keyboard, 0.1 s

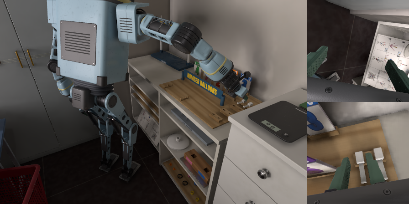R 473 592 943, 62 70 35, 49 0 -87, 30. L -533 994 1411, 45 80 39, 72 -58 37, 110. Base. Camera 1435, -1 55 84, 100 3 0

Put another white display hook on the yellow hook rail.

R> d3 f5 w1
